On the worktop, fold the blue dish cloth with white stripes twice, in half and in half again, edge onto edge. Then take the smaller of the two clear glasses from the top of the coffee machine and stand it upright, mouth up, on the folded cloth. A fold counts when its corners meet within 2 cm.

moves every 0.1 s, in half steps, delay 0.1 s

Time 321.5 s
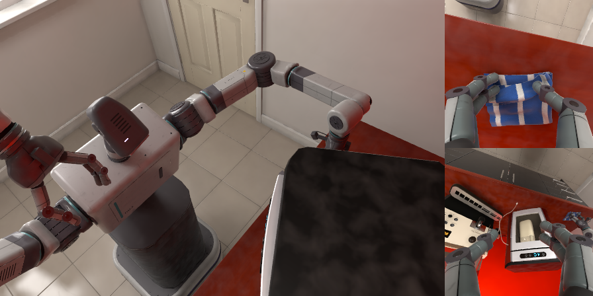C552 R424626323547587482536500593069t500456646i512543646m488543647e349640282 L571734411500600500554500584055t500531645i512459646m488460646e518688488

hold
hold
Lt500509500
hold
hold
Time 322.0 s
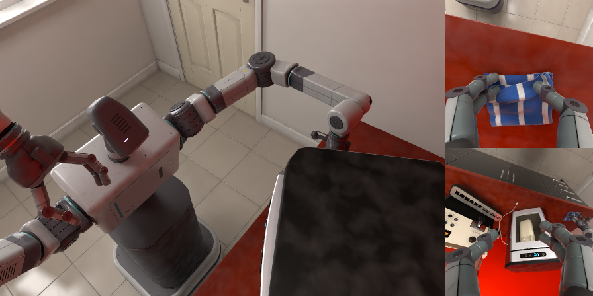C552 R424626324547587482536500593069t500456646i512543646m488543647e349640282 L571734411500600500554500584058t500535645i512459646m488460646e518688488

hold
hold
Lt500502501
hold
hold
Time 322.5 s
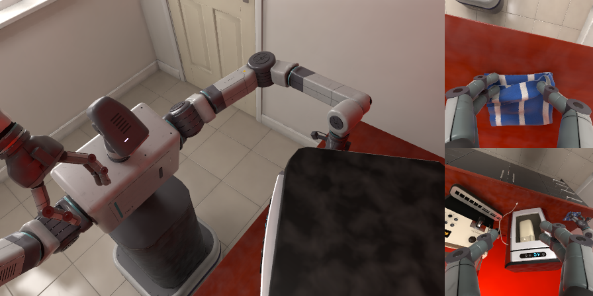C552 R424626324547587482536500593069t500456646i512543646m488543647e349640282 L571734411500600499554500584062t500539645i512459646m488460646e518688488

hold
Lt500505500
hold
hold
hold
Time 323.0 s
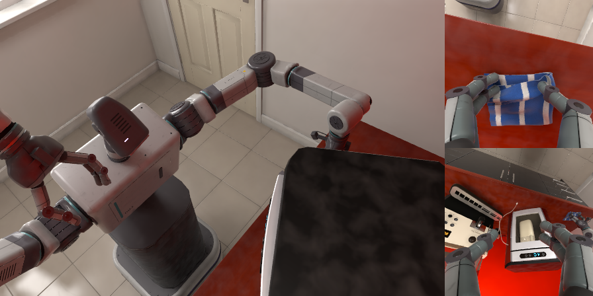C552 R424626324547587482536500593069t500456646i512543646m488543647e349640282 L571734411500600500554500584064t500541645i512459646m488460646e518688488

hold
hold
hold
hold
hold
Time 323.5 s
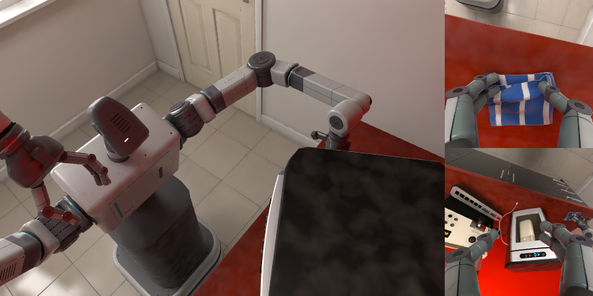C552 R424626324547587482536500593069t500456646i512543646m488543647e349640282 L571734411500600500554500584064t500541645i512459646m488460646e518688488

L498482500
L496464498
L489452491
L481452488
L476456484e505480486
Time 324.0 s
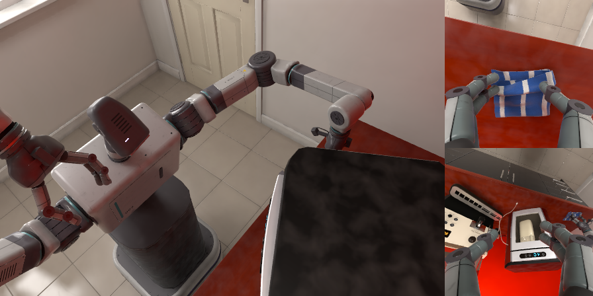C552 R424626324547587482536500593069t500456646i512543646m488543647e349640282 L570727410500600500554500584066t500543645i512459646m488459646e519687487

L477466486e503482490
L485480489
hold
hold
hold
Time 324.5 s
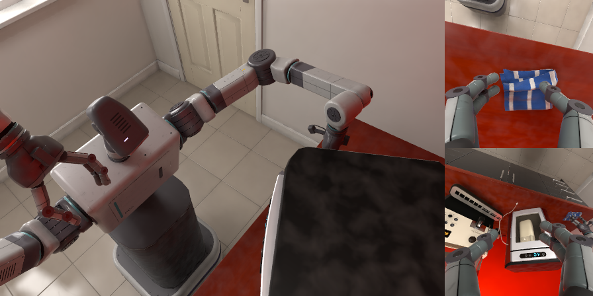C552 R424626324547587482536500593069t500456646i512543646m488543647e349640282 L567722407500600500554500584067t500543645i512459646m488459646e519684486

L496496500t500491500i500510500m500509500
Lt500483501i500513500m500513500
Lt500483501i500513500m500513500
Lt500484500i500509500m500509500
Lt500488499
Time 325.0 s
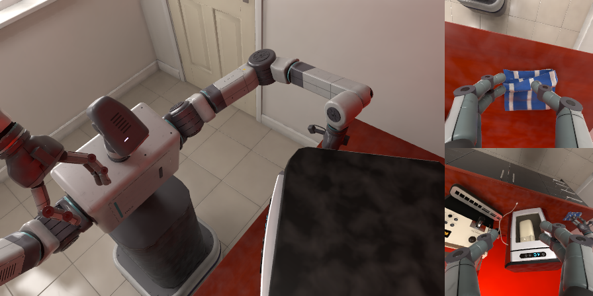C552 R424626324547587482536500593069t500456646i512543646m488543647e349640282 L567722407500600500554500584038t500527646i512472647m488472647e519684486

hold
hold
Lt500499500m500501500
hold
hold
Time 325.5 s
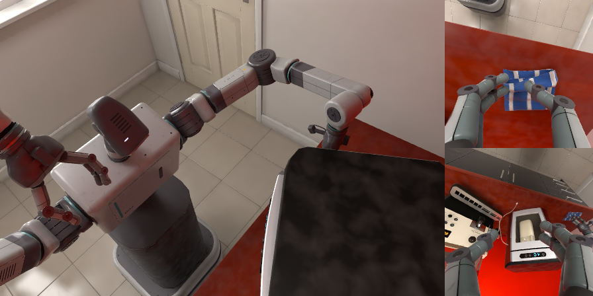C552 R424626324547587482536500593069t500456646i512543646m488543647e349640282 L567722407500600500554500584025t500517645i512475646m488475646e519684486

L498496500500518500500
L500496502500540500500
L502496502500562500500
L502496502500576500500
L502498500500584500500
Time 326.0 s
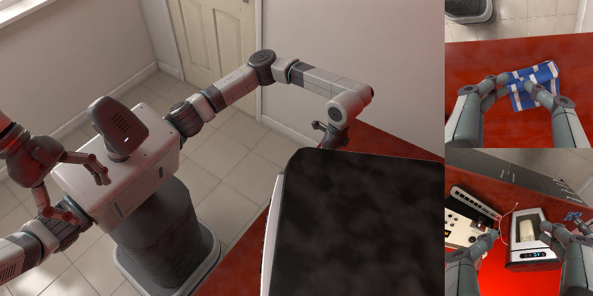C552 R424626324547587482536500593069t500456646i512543646m488543647e349640282 L568722408499600500578501562025t500517645i512475646m488476646e519684486

L504496502500588498500e503494492
L504498502500588498500
L504498502500586500500
L504500502502588500500
L504498500500586500500
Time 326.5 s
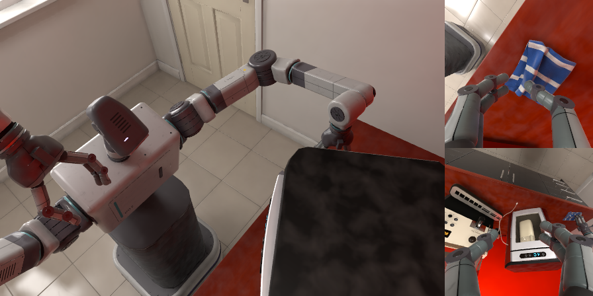C552 R424626324547586482536500593069t500456646i512543646m488543647e349640282 L570722408499600500599501488025t500517645i512475646m488476646e519684485

L502496500500588500500e501494494
L502496502500586500500
L502494502500582498500
L502498502500576498500
L502498502500556500500
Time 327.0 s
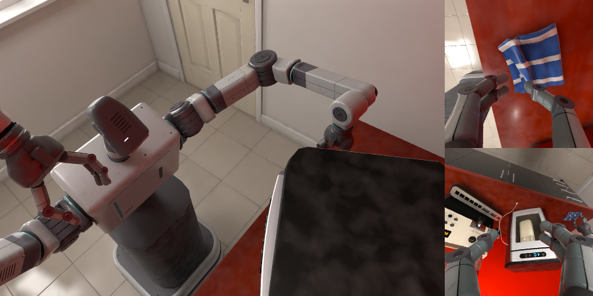C552 R424626324547587482536500593069t500456646i512543646m488543647e349640282 L571722408500600500563500422025t500517645i512475646m488476646e520684485

L500496500500536500500
L498496500500518500500
hold
hold
hold
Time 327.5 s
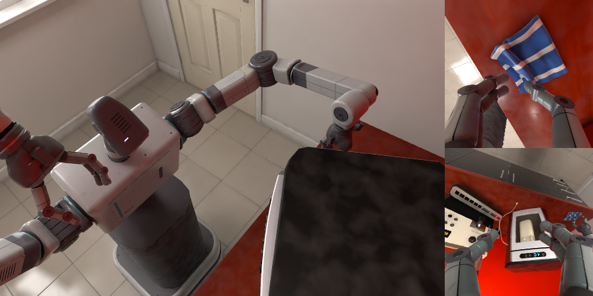C552 R424626324547587482536500593069t500456646i512543646m488543647e349640282 L572722408500600500543500410025t500517645i512475646m488476646e520684484

L498496500500522500500
L500496500500546500500
L504498500500568498500e501490492
L504498502500582498500
L504496502500592500500
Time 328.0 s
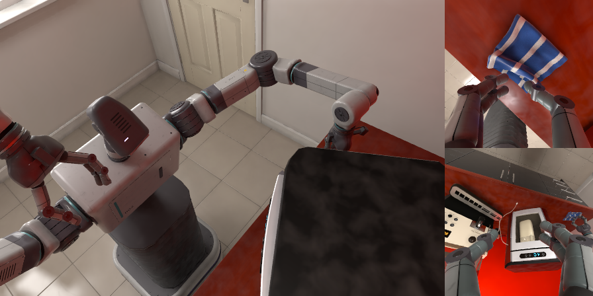C552 R424626324547587482536500593069t500456646i512543646m488543647e349640282 L573723409501600500507500400025t500517645i512475646m488476646e520684484

L504498502502594500500
L504498502502592498500
L504494502500592498500
L504496502500596500500
L504496502502594500500e501496494
